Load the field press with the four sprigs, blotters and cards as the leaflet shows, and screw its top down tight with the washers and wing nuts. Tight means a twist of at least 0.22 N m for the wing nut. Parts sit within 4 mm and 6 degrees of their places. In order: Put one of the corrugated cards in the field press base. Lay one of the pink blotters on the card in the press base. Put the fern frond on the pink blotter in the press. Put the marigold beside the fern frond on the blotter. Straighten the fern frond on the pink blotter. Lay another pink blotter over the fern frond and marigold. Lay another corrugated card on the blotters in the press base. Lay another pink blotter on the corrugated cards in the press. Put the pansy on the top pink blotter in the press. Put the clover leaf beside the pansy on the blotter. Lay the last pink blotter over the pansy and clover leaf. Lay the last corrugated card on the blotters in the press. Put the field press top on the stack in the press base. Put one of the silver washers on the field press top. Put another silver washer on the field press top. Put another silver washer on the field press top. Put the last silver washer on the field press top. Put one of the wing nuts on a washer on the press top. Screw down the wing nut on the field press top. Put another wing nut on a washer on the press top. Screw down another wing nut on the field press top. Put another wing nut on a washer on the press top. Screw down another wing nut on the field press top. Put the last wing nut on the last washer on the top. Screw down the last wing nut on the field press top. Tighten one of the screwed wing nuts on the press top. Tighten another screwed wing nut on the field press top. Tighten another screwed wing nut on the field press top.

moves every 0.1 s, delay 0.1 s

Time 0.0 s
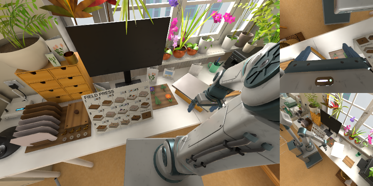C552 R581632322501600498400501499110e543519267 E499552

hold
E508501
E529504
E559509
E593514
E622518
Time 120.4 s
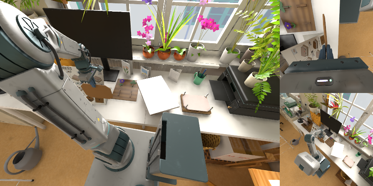C553 R432628363502600500488501401003e447523291 E420553

R566489513501504500500
R568489513502507499500
R568489513503512499500
R568490512504515499500
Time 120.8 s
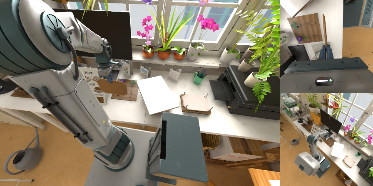C553 R459624368502600502480502402003e457521292 E420553

R570493510505519500500
R571495508506524501500e507500506
R571498507508528501500e503502510
R569499506508531502500
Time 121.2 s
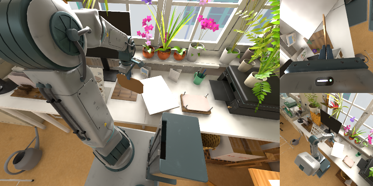C553 R488621372502600509452509413003e463521293 E420553

R565500504509533503500
R559499502509534504500
R554500500510534505500
R551500500510533506500
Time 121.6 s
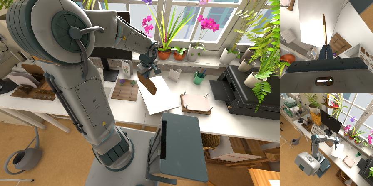C553 R513621372504598520417514446003e464522299 E420553

R551501501510532508500
R552500501510532509500
R553500501510532509500e514510529
R553500501510532510500e517512530
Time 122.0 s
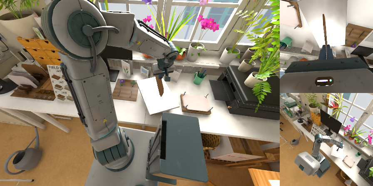C553 R534621373504595531401507492003e469524308 E420553

R553500502510532511500e522514530
R553500502510531513500e527515528
R552500502511530514500e530517526
R552501501511530514500
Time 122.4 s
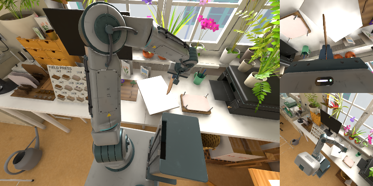C553 R556622374505591542407488536003e477530320 E420553

R551502499511530515500
R551504497511529516500
R550508492511528517500
R549512486511528518500
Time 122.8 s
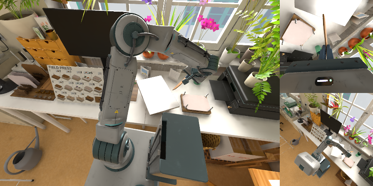C553 R577623374506584553436462567003e492538329 E420553

R547517478511528519500
R546522473512527519500
R543528469513525519500e549526497
R538532468514522518500
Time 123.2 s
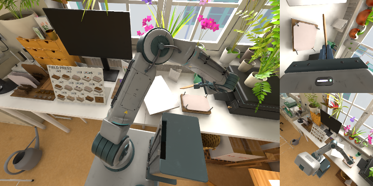C553 R598632363506575566484436575003e516550331 E420553

R530537473516516514500
R521541479518511509500
R511544486518505504500
R504542491517502500500
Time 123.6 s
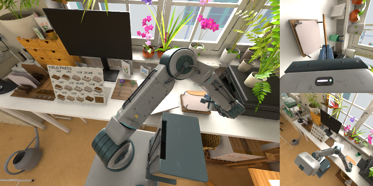C553 R608649354508558581507419558003e535562325 E420553

R500535493515501499500
R499525495511500499500
R500513497506500499500
hold
